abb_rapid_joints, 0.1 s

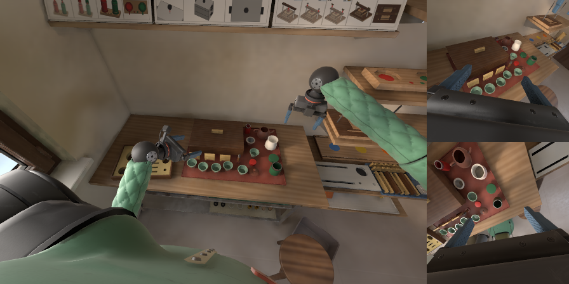R joints 61 35 -62 101 68 -103 58, 783 -130 342, 0 0 -100, 0 -100 0, 110. L joints -20 12 15 141 43 -67 -23, 532 295 286, 78 -37 -50, -43 -90 0, 110. Torso joints 914. Base. Head 21 50. Camera 133 28 868, 60 24 -77, 36 -93 0
T_ROB_R: MoveAbsJ [60.9,34.7,-62.4,100.7,67.8,-103.3,57.5], vmax, fine, tool0;
T_ROB_R: g_MoveTo 110.0;
T_ROB_L: MoveAbsJ [-20.2,11.8,14.8,141.0,42.9,-66.9,-23.5], vmax, fine, tool0;
T_ROB_L: g_MoveTo 110.0;
Set_torso [913.6];
Set_base [0.0,0.0,0.0];
Set_head [21.4,49.7];

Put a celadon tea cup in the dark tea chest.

T_ROB_L: MoveAbsJ [-20.1,11.8,14.8,141.0,42.8,-66.9,-23.4], vmax, fine, tool0;
Set_base [0.0,0.2,0.4];
